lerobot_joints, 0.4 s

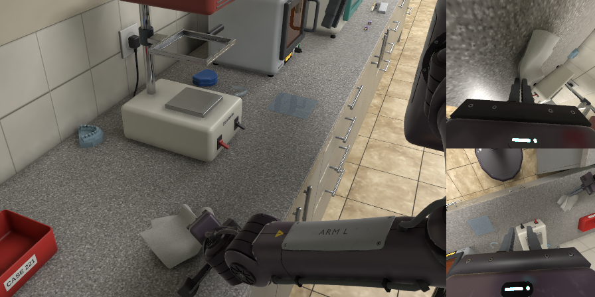R joints 149 44 -98 132 -72 42 -163, 333 -82 343, 18 18 -97, 15 97 21, 26. L joints 82 99 -121 113 -13 22 -3, 418 321 29, 51 -62 -60, 75 -3 66, 4. Torso joints 795. Camera 144 852 647, 35 -74 -57, -90 -43 2
{"right_j1.pos": 148.9, "right_j2.pos": 44.2, "right_j3.pos": -98.1, "right_j4.pos": 132.2, "right_j5.pos": -72.0, "right_j6.pos": 42.3, "right_j7.pos": -162.5, "right_grip.pos": 23, "left_j1.pos": 82.5, "left_j2.pos": 98.8, "left_j3.pos": -120.5, "left_j4.pos": 113.0, "left_j5.pos": -13.3, "left_j6.pos": 22.0, "left_j7.pos": -3.0, "left_grip.pos": 3, "t1.pos": 795.4}

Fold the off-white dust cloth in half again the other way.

{"right_j1.pos": 148.9, "right_j2.pos": 44.1, "right_j3.pos": -98.1, "right_j4.pos": 132.1, "right_j5.pos": -72.0, "right_j6.pos": 42.3, "right_j7.pos": -162.5, "right_grip.pos": 23, "left_j1.pos": 81.1, "left_j2.pos": 99.8, "left_j3.pos": -122.6, "left_j4.pos": 113.8, "left_j5.pos": -8.0, "left_j6.pos": 21.3, "left_j7.pos": -6.2, "left_grip.pos": 2, "t1.pos": 795.4}
